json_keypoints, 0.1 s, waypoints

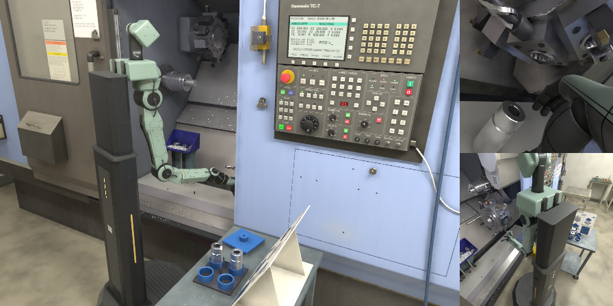R 648 -121 696, 36 -23 -91, 77 -47 42, 76, tips 19 8 149, 30 104 150, 8 104 150, -13 49 79. Base. Camera -758 -1524 1688, 63 70 -34, 74 -67 2
{"arm": {"points": [605.2, -93.6, 804.7, 611.1, -97.8, 675.6, 685.5, -143.4, 716.5], "thumb": [19.1, 8.4, 148.5], "index": [30.4, 103.7, 149.9], "middle": [8.5, 104.2, 149.9], "ring": [-13.5, 48.8, 79.3]}, "base": [0.0, 0.0, 0.000]}

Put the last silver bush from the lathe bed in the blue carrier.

{"arm": {"points": [630.1, -49.1, 790.0, 635.3, -52.2, 660.3, 708.4, -104.0, 702.3], "thumb": [19.2, 7.5, 148.5], "index": [30.4, 104.1, 149.9], "middle": [8.4, 105.8, 149.9], "ring": [-13.4, 48.5, 78.8]}, "base": [0.0, 0.0, -0.002]}
